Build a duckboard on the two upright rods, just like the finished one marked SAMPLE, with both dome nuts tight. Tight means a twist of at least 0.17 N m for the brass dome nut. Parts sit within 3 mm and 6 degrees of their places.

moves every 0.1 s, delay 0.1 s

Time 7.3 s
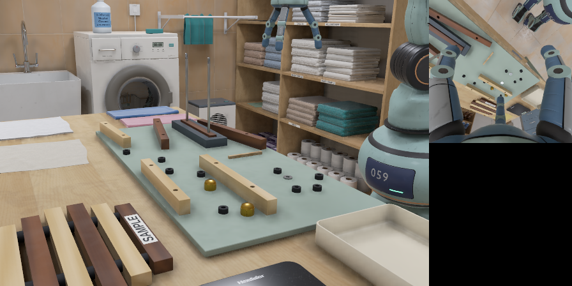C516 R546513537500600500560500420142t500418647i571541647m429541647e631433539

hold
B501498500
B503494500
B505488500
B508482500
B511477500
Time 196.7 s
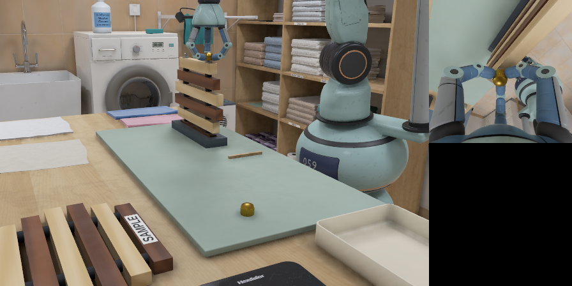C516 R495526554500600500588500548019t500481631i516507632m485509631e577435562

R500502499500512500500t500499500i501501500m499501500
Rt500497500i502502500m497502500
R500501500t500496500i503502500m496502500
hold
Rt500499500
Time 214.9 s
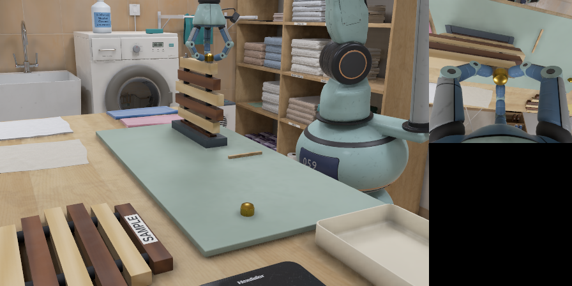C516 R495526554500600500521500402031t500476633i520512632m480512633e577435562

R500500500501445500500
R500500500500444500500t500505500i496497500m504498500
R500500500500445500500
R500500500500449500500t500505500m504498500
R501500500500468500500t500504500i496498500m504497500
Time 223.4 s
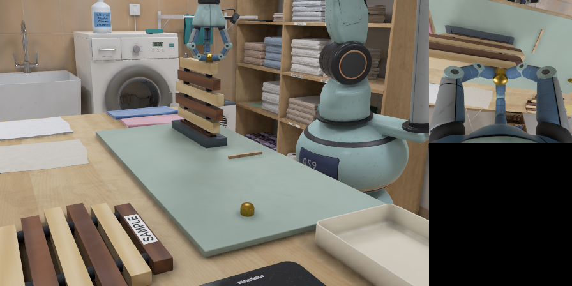C516 R495526554500600500511500401020t500482632i515509632m485509631e577435562

R500498500500544500500
R500499500500553500500t500509494i487491490m512493491
R500499500500553500500t500511493i486490489m513492490
R500499500500552500500t500512492i484490487m515491488
R500499500500553500500t500513491i483489486
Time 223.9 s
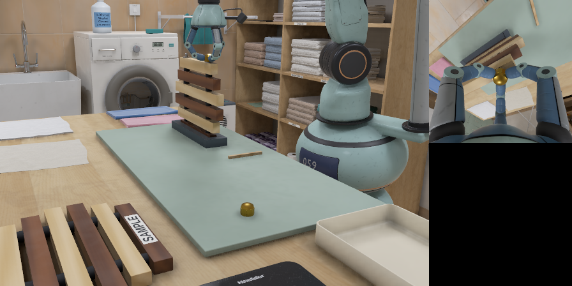C516 R495526554500600500434500425019t500482632i516509632m486509631e577435562

R500499500500552500500
R500499500500553500500
R501499500500553500500
R501499500500553500500
R500499500500553500500
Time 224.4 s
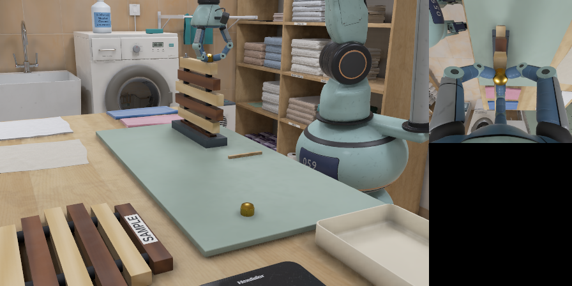C516 R495526554500600500401500513019t500482632i516509632m486509631e577435562

R500499500500553500500
R501499500500553500500m514488488
R501499500500550501500
R500499500500539501500t500512492i481493487m513487488
R500499500500528500500
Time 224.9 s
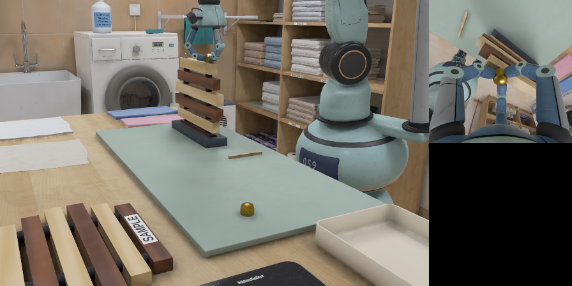C516 R495526554500600500453500588019t500482631i517506632m487511631e577435562

R500499500500523500500
R500499499500521500500
R500499500500521500500
R500499500500521500500i481494486m512486488
R501499500500521500500
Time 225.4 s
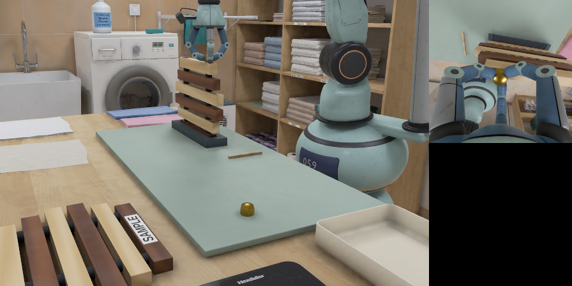C516 R495526554500600500494500600019t500482632i517506632m487510631e577435562

R501499500500521500500
R500499500500521500500
R500498499500521500500i480495486m512485488
R500498500500521500500
R500498500500521500500
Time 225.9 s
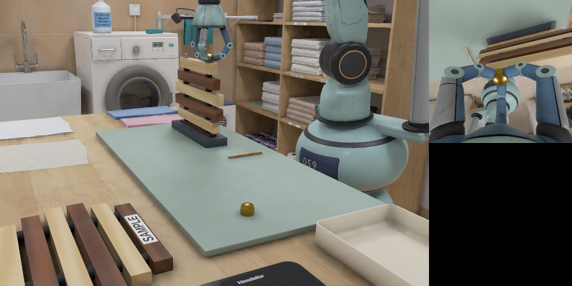C516 R495526554500600500533500594019t500482632i517506632m487510631e577435562

R500498500500521500500
R500498500500521500500
R501498500500522500500i480496486m512485487
R501498500500522500500
R500498500500521500500
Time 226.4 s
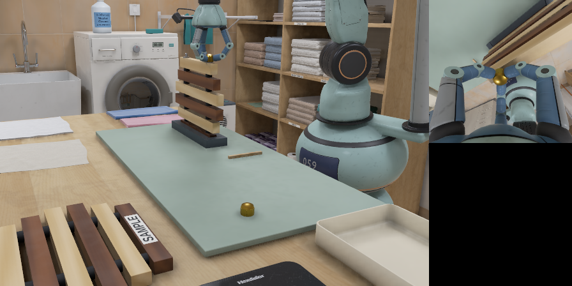C516 R496526554500600500567500575019t500482632i517506632m486510632e577435562

R500498500500522500500
R500498500500522500500
R500499500500522500500i479498486m511483487
R500499500500522500500
R500499500500520500500i478499486m511481486
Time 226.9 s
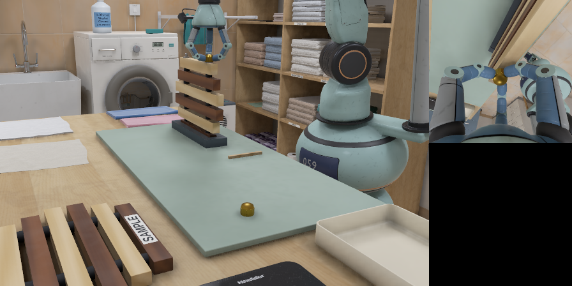C516 R495526554500600500590500543020t500482632i517505632m487511632e577435562

R500499500500513500500
Ri482497488m511479486
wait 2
Rt500508495i493496495m507490493
Rt500501500i501499500m500501500
Rt500498500i503500500m498502500
Rt500496500i505501500m496503500
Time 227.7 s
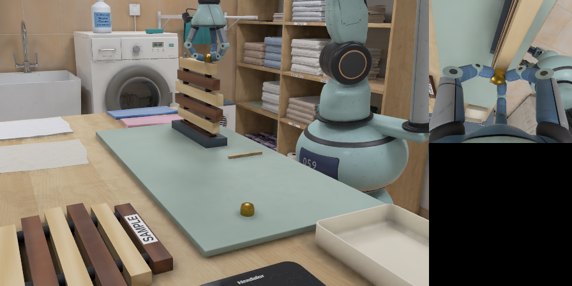C516 R495526554500600500596500529020t500480633i511511631m487511632e577435562

Rt500492500i510503501m491504500
Rt500494500i511504501m492502500
Rt500497500i507502501
Rm497499500
Rt500501500
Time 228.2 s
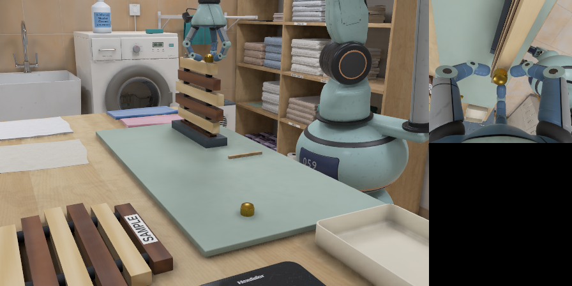C516 R495526554500600500596500529038t500472633i523514632m478515632e577435562

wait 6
R500501500
hold
hold
hold
R501485499501499500500
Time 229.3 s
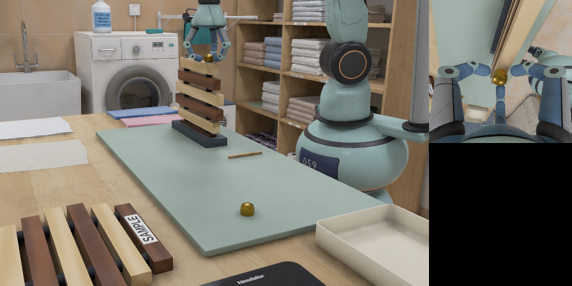C516 R495526554500600500596500529038t500473633i524514632m476514632e577435562

R502471497501495500500
R503468485500485500500
R505474471499473500500
R506486458500461500500
R508498449500452500500
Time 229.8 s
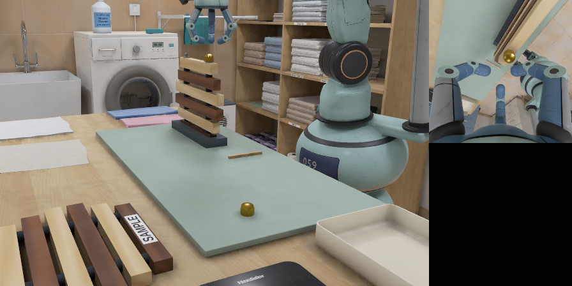C516 R497513546500600500583500556038t500473633i524514632m476514632e581434562

R508508449500449499500
R507513452499448499500
R506515457499448500500
R506515460499448500500
R506514463499448499500
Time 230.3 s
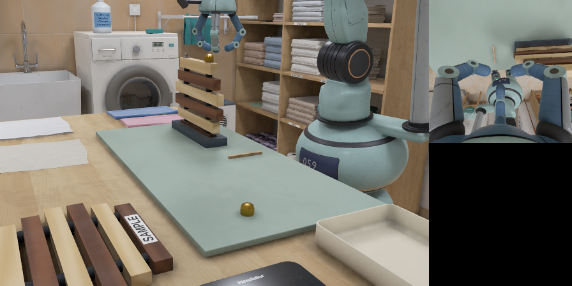C516 R501518520500600501502499600038t500473633i524514632m476514632e577435559

R506515465499447499500
R505515465499448500500
R505515465499449500500
R505515466499448499500
R504515467499449500500
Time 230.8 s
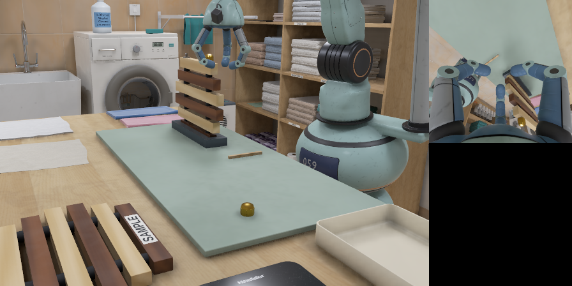C516 R505526501500600501418499557038t500473633i524514632m476514632e571437552

R504516467499448500500
R505517467499448500500
R505517467499448500500
R505517468500449500500
R504517467500449500500
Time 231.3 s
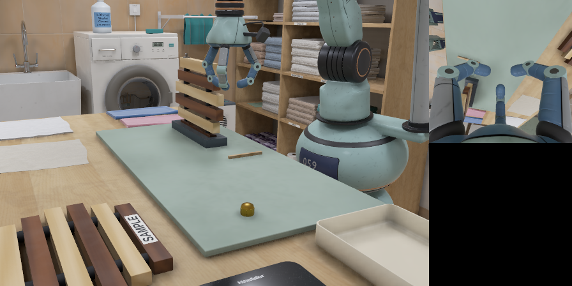C516 R507535483500600500407500463038t500473633i524514632m476514632e564442543

R504518466499448500500
R505520466499448500500
R505520467500449500500
R506522466500448500500
R506524464499448500500
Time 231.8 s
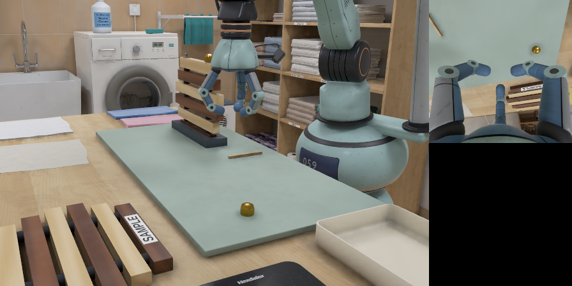C516 R510545464500600501479501402038t500473633i524514632m476514632e559449530

R506525462499449500500
R507526459500448500500
R507529458500450500500
R507533458499454500500
R505533467499465500500
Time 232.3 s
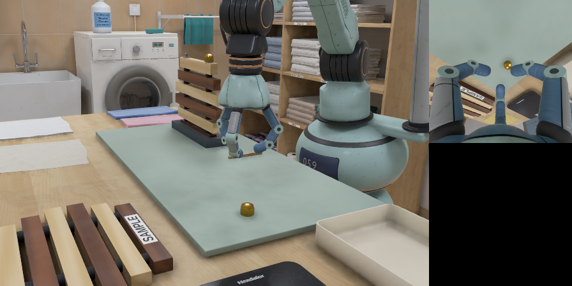C516 R514560443500600501568501426038t500473633i524514632m476514632e555463513

R504529479499478500500
R502523490499489500500
R500516498
R499508501
R500503500
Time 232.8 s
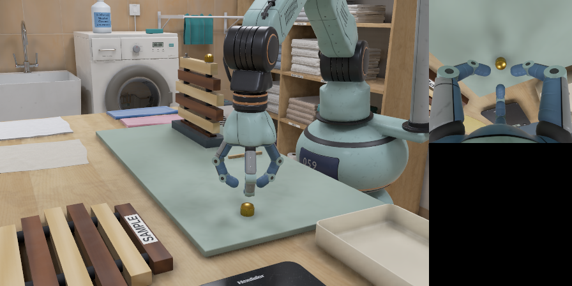C516 R515573435500600500586500449038t500473633i524514632m476514632e553474504

hold
hold
hold
R500510501
R501520501
R501522500
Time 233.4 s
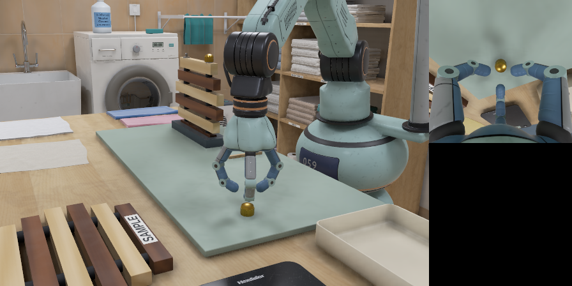C516 R515576435500600500586500449038t500473633i524514632m476514632e552474504

R501519500
R500514500
R500508500
R500504500
hold
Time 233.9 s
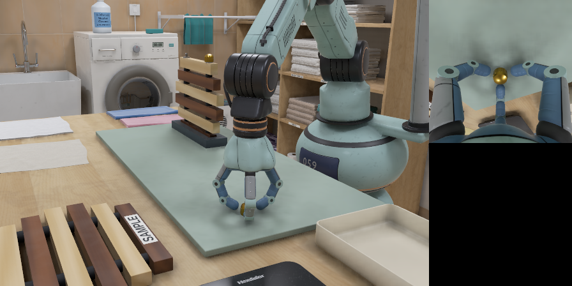C516 R515584435500600500586500449038t500473633i524514632m476514632e551478501

hold
R500500500t500505500i496498500m504498500
hold
Rt500504500i496498500m504498500
Rt500503500i496498500m504498500
Rt500503500i496498500m504498500
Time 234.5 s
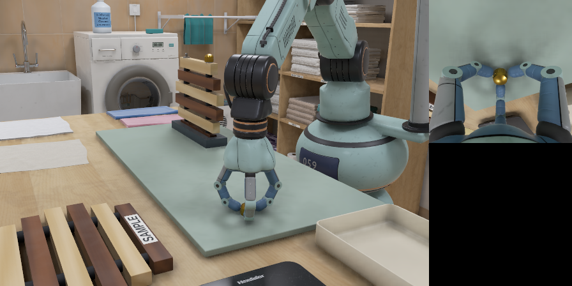C516 R515584435500600500586500449029t500478633i520512632m480512632e551478501

Rt500503500i496497500m504498500
Rt500503500i496497500m504497500
Rt500499500i501500500m504497500
Rt500501499i498499499m502499499
Rt500503497i495497496m504498496
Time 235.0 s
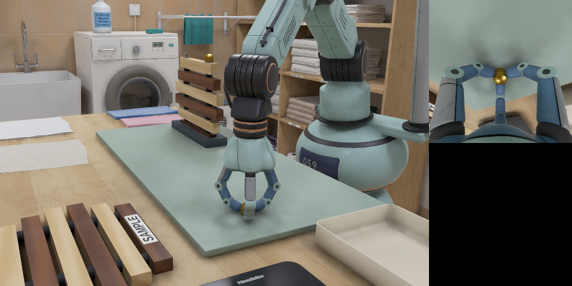C516 R515584435500600500586500449022t500480633i517510633m485509633e551478501

Rt500504497i494496496m504498496
hold
hold
R500489501
R499477503
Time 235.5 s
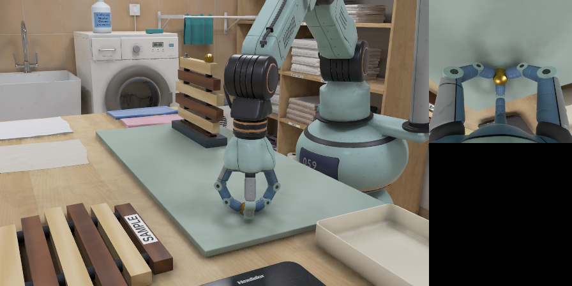C516 R515584435500600500586500449020t500481632i516509632m485508631e551478501

R497466512t500503499
R495459524
R492457535500499500500i494497497m505498498
R490459543t500504497i494496496m505498497
R490461548t500505497i493496496m506497497
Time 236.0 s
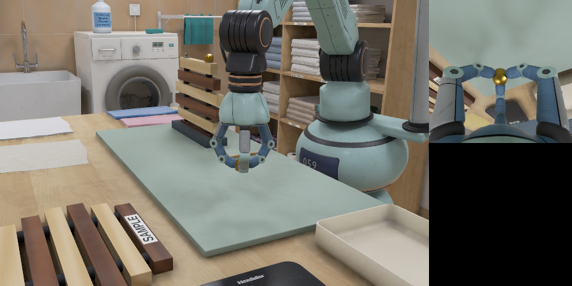C516 R512564447500600499586500449020t500481632i516509632m485508632e553465512

R489461551
R488463553501499500500
R487465553i493495496
R486468556
R486472557
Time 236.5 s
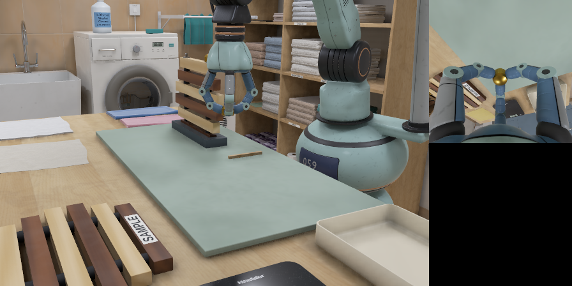C516 R506544475500600499587500450020t500481632i515509632m485508632e558448533

R486474556501499500500
R486473556
R485473557501499500500
R484474559
R485477559
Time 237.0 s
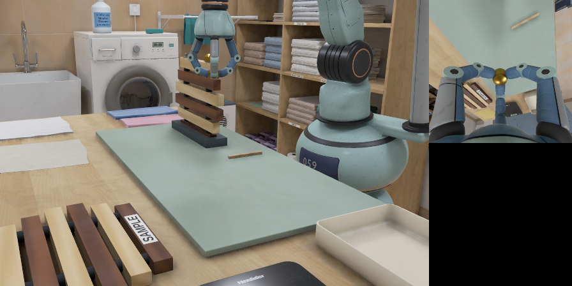C516 R498529505500600499587500451020t500481632i515509632m485508632e566439550

R487478560502499500500
R487480559
R487481559501499500500
R486482560
R485482561
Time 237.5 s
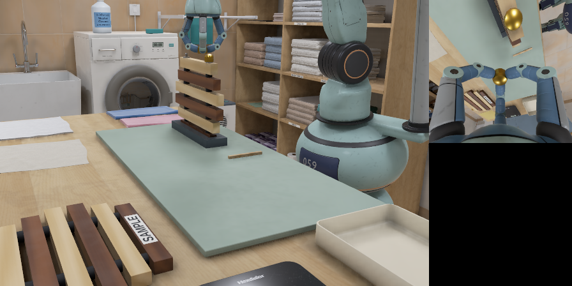C516 R491518537500600499588500453020t500481632i515509632m485508632e573436559

R484483563501499500500
R483486563
R484491562
R484496561
R486503558
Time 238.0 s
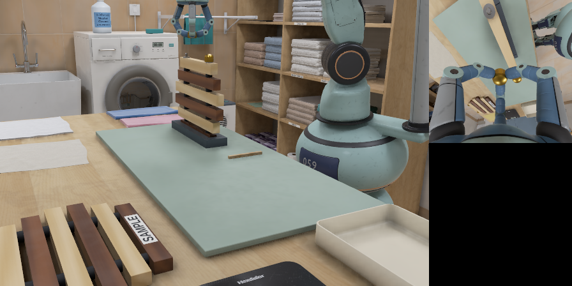C516 R483511570500600499589500454020t500481632i515509632m485508632e570436563

R488510552502499500500
R492518536
R495524519
R498522508
R499515502
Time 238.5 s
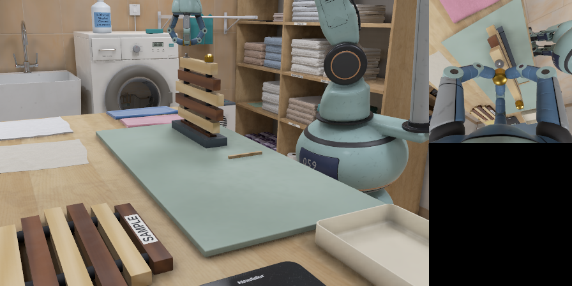C516 R478519590500600500589500454020t500481632i515509632m485508632e561439568

R500507500
hold
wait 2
Ri494495496m507497496
hold
R500500500
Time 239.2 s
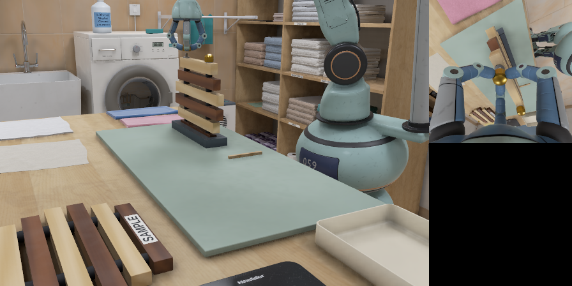C516 R478522590500600500589500454020t500481632i515509632m485508632e560439568

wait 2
R499501500
R499503500
R499505500
R500506500
R500505500
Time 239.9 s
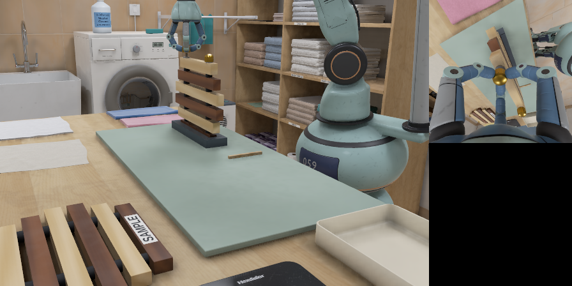C516 R478523590500600500589500454020t500481632i515508632m485509632e559439569

R500504500
hold
hold
hold
R500502501t500504499m506496496
R499503500500504500500
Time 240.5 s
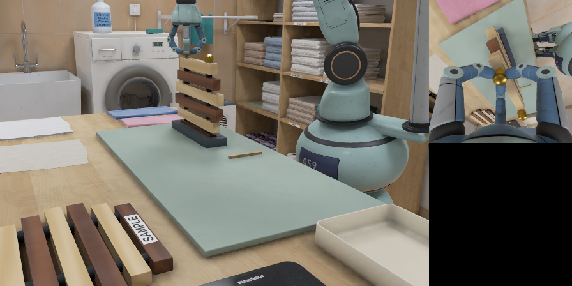C516 R478525590500600500589500454020t500481632i515508632m485509632e559440569

R499503500500523500500
R499503501499544500500
R499503501499554500500
R499503501500556499500
R499502501500556499500
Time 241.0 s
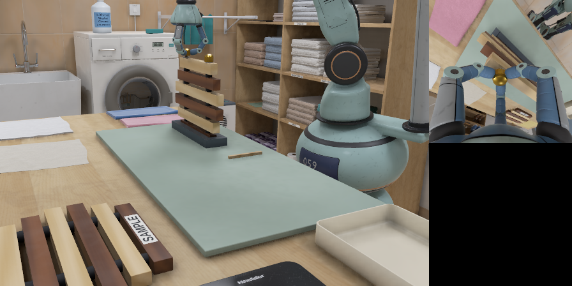C516 R478525590499600500553500415020t500481632i515508631m485509631e559440569

R499502501500556500500
R499502501500556500500
R499502501500556500500
R499502501499556500500
R499502500499556500500
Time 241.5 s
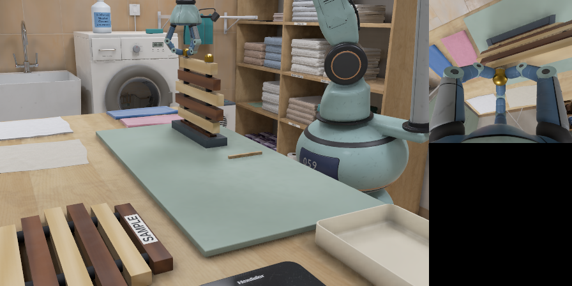C516 R477525590500600500453500412020t500481632i516508631m486509631e558440569

R500502500500556500500t500504498m505495497
R500502500500556500500
R500502500500557500500
R500502500499556500500
R500502500499555500500
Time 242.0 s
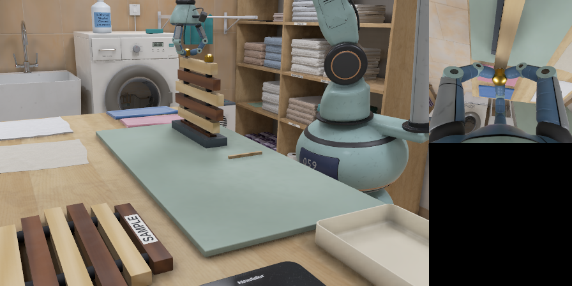C516 R477525590500600501400500497020t500481632i515508631m485508631e558440569

R500502500500556500500
R500502500500556500500
R500502500500556500500
R500502500500556500500
R500502500500557500500
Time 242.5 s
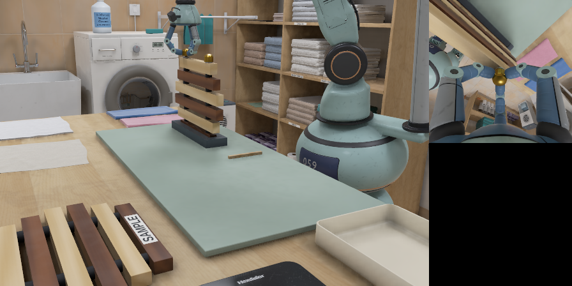C516 R477525590500600500447500585020t500481632i515508631m485508631e558440569

R501502500499556500500
R501502500499556500500
R500502500500556500500
R500502500500557500500
R500502500500556500500
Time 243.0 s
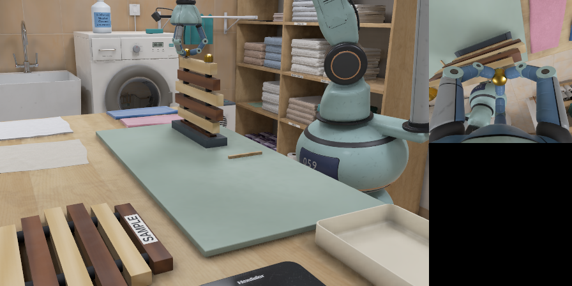C516 R477525590500600500547500588020t500481632i515508631m485508631e558440569

R500501500500556500500
R499502500500556499500
R500502500500552499500t500504498i496497497m504497497
R500502500500534500500t500501499i499499499m502499499
Rt500499500i501500500m499500500
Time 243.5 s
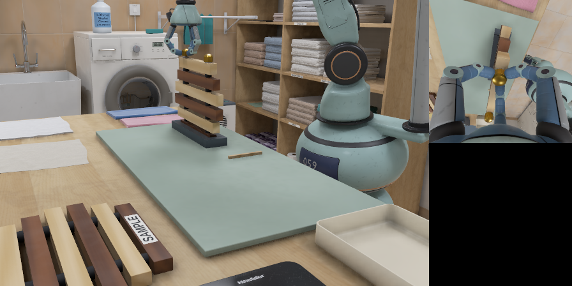C516 R478525590500600500600500506020t500481632i515508631m485508632e558440569

Rt500496500i503501500m497501500
Rt500496500i503502500m497502500
Rm498501500
Rt500499500
Ri502501500m498501500
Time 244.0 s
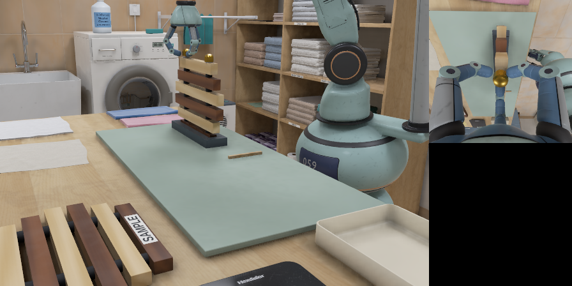C516 R477526590500600500600500495028t500476632i519510631m481510632e559440569

Ri502501501m498502501
Rt500500501
Ri501501501
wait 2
R500500501500477500500
R499499501500454500500
R499499500500445500500
R500500500500445500500
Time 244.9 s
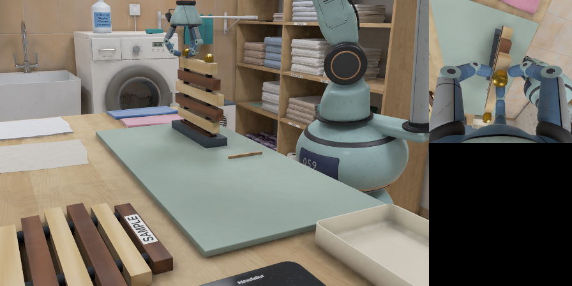C516 R477526590500600500596500529031t500476633i520511632m480512632e558440569

R500500500500445500500
R500500500500445500500
R500500500500444500500
R500500500500445500500
R500500500500445500500
